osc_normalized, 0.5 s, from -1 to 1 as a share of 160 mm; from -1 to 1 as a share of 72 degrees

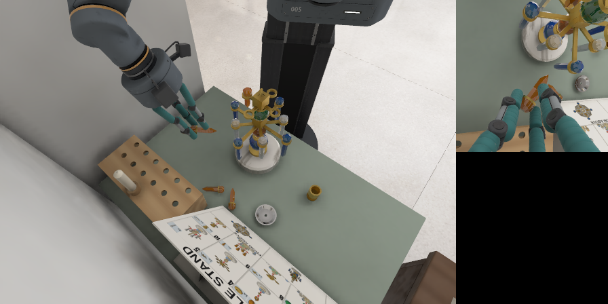R 462 -219 207, -5 33 -94, -26 91 33, 26. Base. Camera 792 -33 706, -48 -17 -86, -21 97 -7

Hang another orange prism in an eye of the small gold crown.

[-0.221, 0.207, 0.575, -0.237, -0.042, -0.026, 0.62, 0.000, 0.000, 0.000]
